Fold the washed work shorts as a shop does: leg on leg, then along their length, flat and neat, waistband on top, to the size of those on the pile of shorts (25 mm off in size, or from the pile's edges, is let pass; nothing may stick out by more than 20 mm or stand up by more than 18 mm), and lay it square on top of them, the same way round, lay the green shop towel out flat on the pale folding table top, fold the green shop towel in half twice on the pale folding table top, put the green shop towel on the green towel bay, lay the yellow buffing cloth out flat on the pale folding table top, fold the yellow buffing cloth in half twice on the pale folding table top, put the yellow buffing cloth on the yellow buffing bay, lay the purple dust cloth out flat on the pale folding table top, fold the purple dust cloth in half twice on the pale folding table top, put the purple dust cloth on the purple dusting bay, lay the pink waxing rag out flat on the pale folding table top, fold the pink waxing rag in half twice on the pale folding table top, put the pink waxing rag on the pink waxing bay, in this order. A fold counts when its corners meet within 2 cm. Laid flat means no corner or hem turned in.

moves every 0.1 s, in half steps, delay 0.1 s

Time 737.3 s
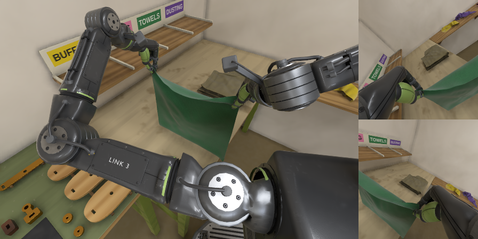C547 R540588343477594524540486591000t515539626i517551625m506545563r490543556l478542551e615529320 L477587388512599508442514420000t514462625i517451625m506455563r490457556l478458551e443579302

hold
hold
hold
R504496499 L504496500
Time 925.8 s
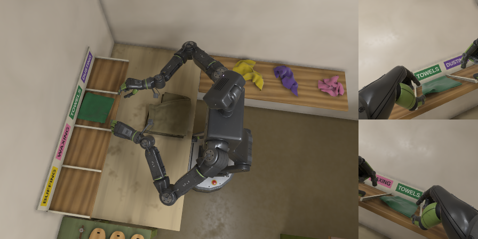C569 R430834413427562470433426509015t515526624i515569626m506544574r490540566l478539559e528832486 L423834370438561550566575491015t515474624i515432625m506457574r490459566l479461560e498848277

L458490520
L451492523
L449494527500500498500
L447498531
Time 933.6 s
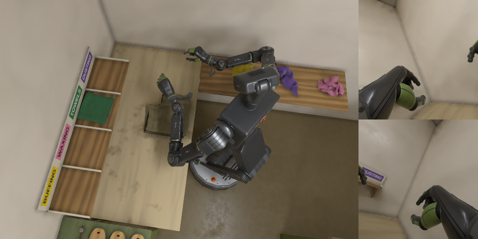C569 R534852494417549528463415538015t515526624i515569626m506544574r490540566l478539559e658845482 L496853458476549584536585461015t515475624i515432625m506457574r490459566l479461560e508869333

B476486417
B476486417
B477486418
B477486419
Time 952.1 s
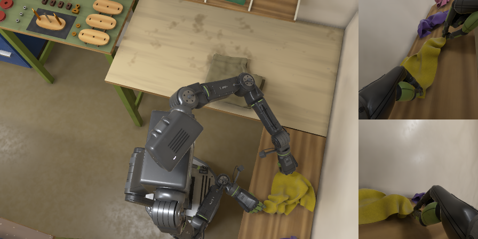C569 R571899293572564473538431438000t515538623i518548625m506545563r490543556l478542551e486879258 L597904336500600500453500588000t513458626i517451625m506455563r490457556l478458551e547835419

R500482500500498502500 L494484506
R500488500 L496490504t502498499i500498501m500500502r500500502l501501502
Lm500501505r500501505l501502504
Lm500501507r500502507l501502506
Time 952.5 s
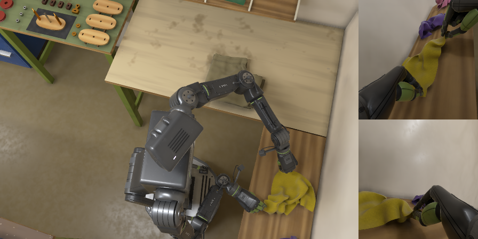C569 R571896293571565474540432438000t515538623i518548625m506545563r490543556l478542551e486878257 L596902338500600500452500588000t514459626i517450625m506455564r490458557l478459552e547834421

Lt501494498i500504499m500501507r500502506
R498498500 Lt501492497i501506498m500500503r500501503
Lt501491497i501507498r500499500l501500500
Lt502489497i502509497m500500497r500499498l500500498
Lt502489497m500500497r500500497
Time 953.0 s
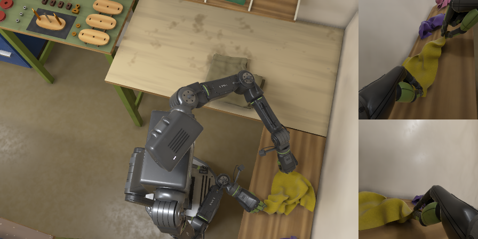C569 R571896293571565474540432438000t515538623i518548625m506545563r490543556l478542551e486878257 L596902337500600500452500588000t514458625i517450625m506456571r490459563l479460557e547834421

Lt501495498i500503499r500500498
Lt501497499i499501500m500500501r500500501l500500501
R500490500500498500500 L498494504498500500500t501499499i499499500m500500502r500500502
R502476502500494502500 L495486514496498500500t501507500i499491501m500500504l500500502
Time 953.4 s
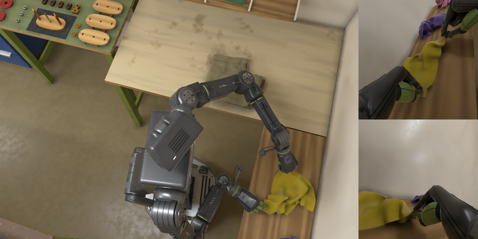C569 R571896293571565474540432438000t515538623i518548625m506545563r490543556l478542551e486878257 L596902337500600500452500588000t514459625i517449625m506456569r490459561l479460555e547834421

R506458504500488506500e515490477 L491476524492494502500t501517500i498479501m500500504r500500502l500500502
R512442505500484506500 L491468532488492503500t501520500i498477501m500500504r500500502
R514430507500482508500 L492464538484490503500i499486499r500500502l500500502
R514422509498480510500 L490460543482488503500r500500502
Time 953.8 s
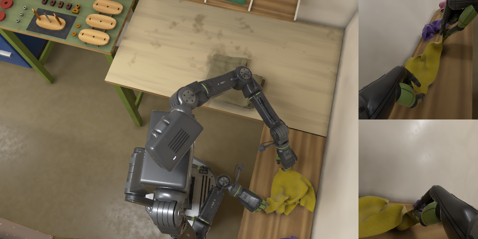C569 R573888295571568479546433442000t515538623i518548625m506545563r490543556l478542551e488877253 L595897342499600494449504586014t515473625i515431627m506456574r490459564l478460558e544832427

R514416509498478510500e535480476 L490458539480488505500r500501502l500501501
R512412507500478508500 L491458530480488505500
R510412510500478508500 L493460520480490505500
R511414514498480508500e548478496 L495462514480494505500
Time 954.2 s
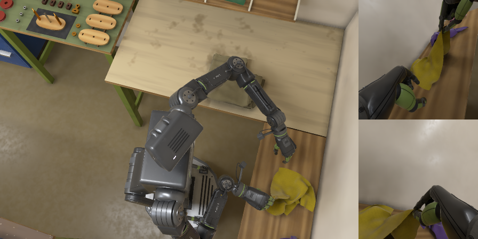C569 R576871297568573490560437450000t515538623i518548625m506545563r490543556l478542551e494873248 L594889350497598480441515580024t515480625i515426625m506457575r490460566l478461559e537830438

R511416514498482508500 L495466512482496505500
R511416514498482508500 L495468512482498505500
R511414512498480508500e558468505 L492472510480500505500
R508416510498480508500 L494472508480500505500
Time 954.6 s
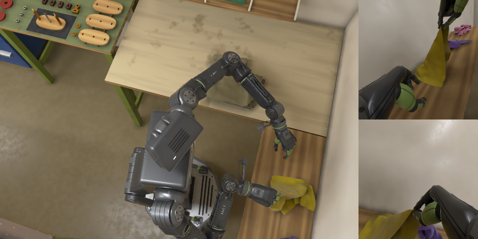C569 R579853301564577499570441460000t515538623i518548625m506545563r490543556l478542551e505868249 L593881352495594466438523575024t515480625i515426625m506457575r490460567l478461559e532828443

R508414508498482508500 L496472506480498505500
R510414506498482508500 L496474504482498505500
R508412506498484508500e565448515 L496476502482500505500
R502412506498486508500 L498474500484500505500
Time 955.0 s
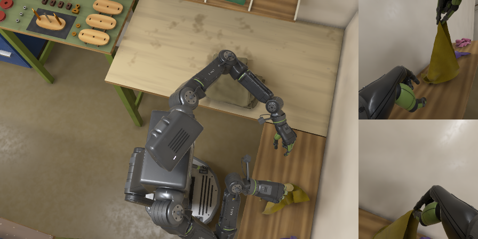C569 R581836303559581506579445472000t514538623i518548625m506545562r490543556l478542551e518860251 L592876354492588453436532570024t515480625i515426625m506457575r490460567l478461559e528830445

R500412506498488506500 L498474500486498505500
R502412506498490504500e561426513 L496476498488498505500
R502410504496490504500e560406493 L496476496488498503500
R502410502496490506500e553398488 L498476494488500503500
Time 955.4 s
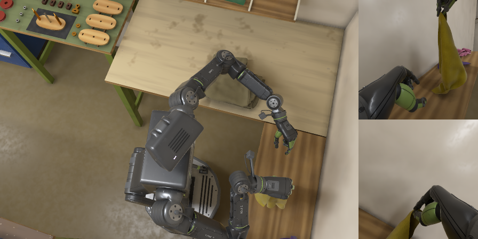C569 R582815305553584510584449481000t514538623i518548625m506545562r490543556l478542551e535841254 L592870354489581443434537566024t515480625i515426625m506457575r490460567l478461559e526831446

R502414502498492506500e542406494 L496478492490500502500
R500420502498492504500e530414497 L496478492490498502500
R496432502498494502500e520424491 L494482492490498502500
R494446498500496502500e511436485 L494486492492500502500
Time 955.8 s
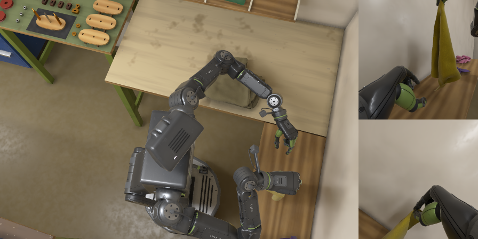C569 R583797306549586511587452488000t514538623i518548625m506545562r490543556l478542551e542822253 L592865352488576437433541562024t515480625i515426625m506457575r490460567l478461559e525832446

R496462496500496502500 L496490492
R496482496
R498494498
R498498498
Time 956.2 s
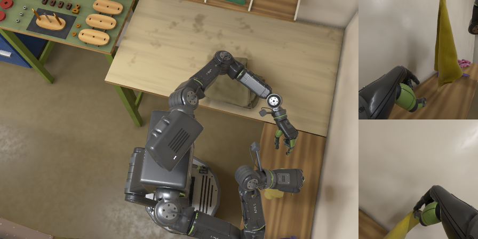C569 R583791306548587512588453490000t514538623i518548625m506545562r490543556l478542551e543817252 L591864351488575435433542561024t515480625i515426625m506457575r490460567l478461559e525833446

hold
hold
hold
R496498496e498496492
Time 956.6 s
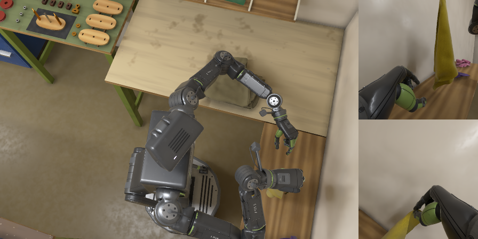C569 R583791306548587512588453490000t514538623i518548625m506545562r490543556l478542551e543817252 L591864351487575435433542561024t515480625i515426625m506457575r490460567l478461559e525833446

L496498496
hold
hold
hold
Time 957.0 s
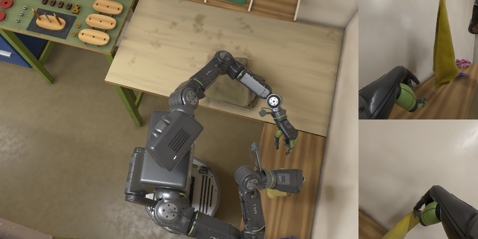C569 R583791306548587512588453490000t514538623i518548625m506545562r490543556l478542551e543816251 L591864351487575435433542561024t515480625i515426625m506457575r490460567l478461559e525833446

hold
hold
L498496498
hold
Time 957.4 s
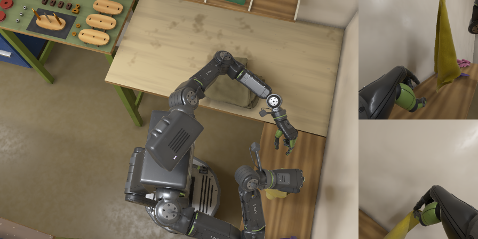C569 R583791306548587512588453490000t514538623i518548625m506545562r490543556l478542551e543816251 L591864351487575435433542561024t515480625i515426625m506457575r490460567l478461559e525833446

hold
hold
hold
hold
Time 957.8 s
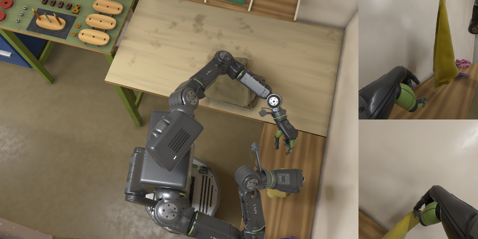C569 R583791306548587512588453490000t514538623i518548625m506545562r490543556l478542551e543816251 L591864351487575435433542561024t515480625i515426625m506457575r490460567l478461559e525833446

hold
hold
hold
hold
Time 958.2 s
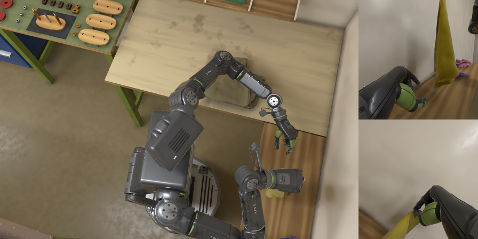C569 R583791306548587512588453490000t514538623i518548625m506545562r490543556l478542551e543816251 L591864351487575435433542561024t515480625i515426625m506457575r490460567l478461559e525833446

hold
L498498498
hold
hold
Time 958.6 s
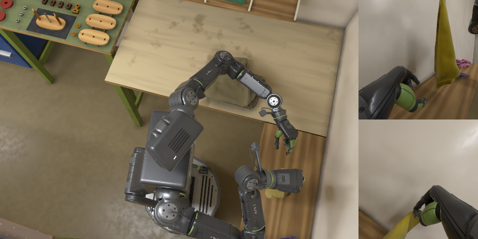C569 R583791306548587512588453490000t514538623i518548625m506545562r490543556l478542551e543816251 L591864351487575435433542561024t515480625i515426625m506457575r490460567l478461559e525833446

hold
hold
hold
hold
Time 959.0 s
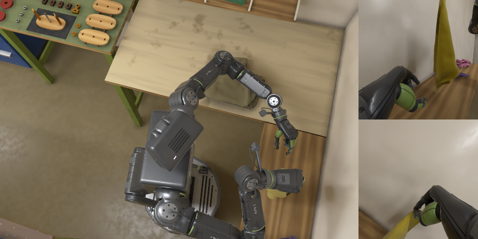C569 R583791306548587512588453490000t514538623i518548625m506545562r490543556l478542551e543816251 L591864351487575435433542561024t515480625i515426625m506457575r490460567l478461559e525833446

hold
hold
hold
hold
hold
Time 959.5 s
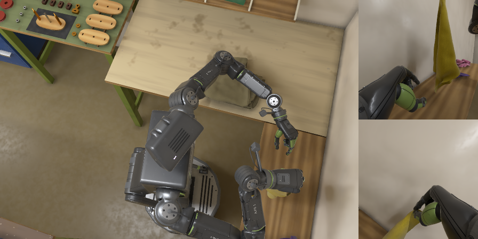C569 R583791306548587512588453490000t514538623i518548625m506545562r490543556l478542551e543816251 L591864351487575435433542561024t515480625i515426625m506457575r490460567l478461559e525833446

hold
hold
hold
hold
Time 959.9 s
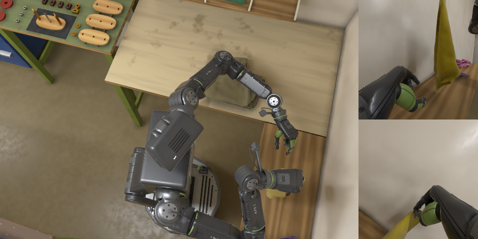C569 R583791306548587512588453490000t514538623i518548625m506545562r490543556l478542551e543816251 L591864351487575435433542561024t515480625i515426625m506457575r490460567l478461559e525833446

hold
hold
hold
hold
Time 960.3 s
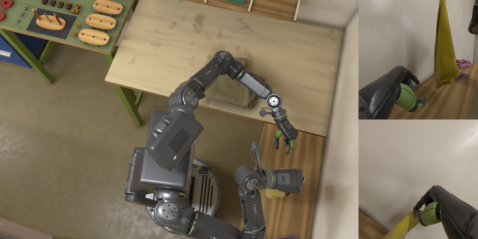C569 R583791306548587512588453490000t514538623i518548625m506545562r490543556l478542551e543816251 L591864351487575435433542561024t515480625i515426625m506457575r490460567l478461559e525833446

hold
hold
hold
hold
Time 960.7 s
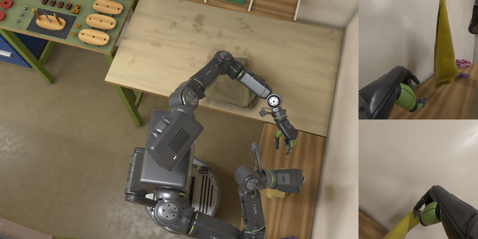C569 R583791306548587512588453490000t514538623i518548625m506545562r490543556l478542551e543816251 L591864351487575435433542561024t515480625i515426625m506457575r490460567l478461559e525833446

R496498496500494500500 L498498498498500502500
R496498496498488502500e493496480 L500498498496500504500
R494500496498484504500e488490466 L500498496496502506500
R492498494498480504500e484488459 L502498496496502508500
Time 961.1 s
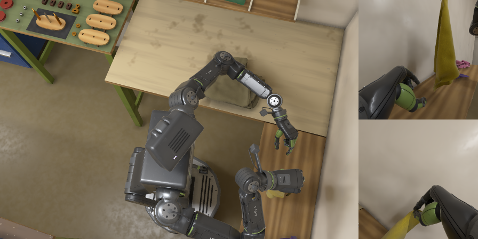C569 R582791306546588514589454496000t514538623i518548625m506545562r490543556l478542551e542816249 L591864351486573433432542560024t515480625i515426625m506457575r490460567l478461559e525833446

R492498494496476502500e482490455 L502500496494502510500
R492498494496472502500e478490453 L500502498492502510500
R490498494498472504500e478492457 L500502498492502510500
R490496496498472504500 L504500498494502510500
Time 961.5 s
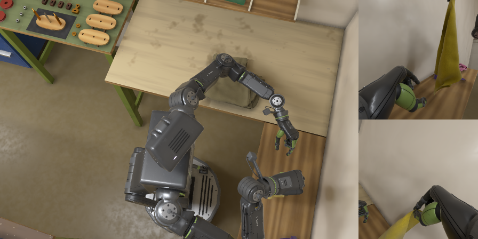C569 R581791306541589520589456513000t514539623i518548625m506545562r490543556l478542551e538813240 L592864350479569430430539560024t515480625i515426625m506457575r490460567l478461559e526835444

R492498496496470506500 L500502496495504512500e514504489
R492496496496472506500 L502498496495502512500
R492498496496472504500 L502502496495502512500
R492498496498472504500 L502500496492502510500
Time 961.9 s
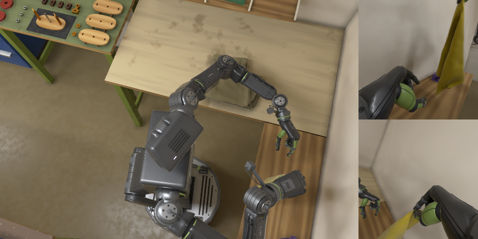C569 R579791306532591525586461533000t514539623i518548625m506545562r490543556l478542551e536814235 L592865350472563428428535559024t515480625i515426625m506457575r490460567l478461559e528836442

R492496496498472504500 L502500496492502510500
R492498496496470504500 L500500496494504510500
R494498496496472504500 L500500494494504510500
R494498498496472504500 L502500494494502510500
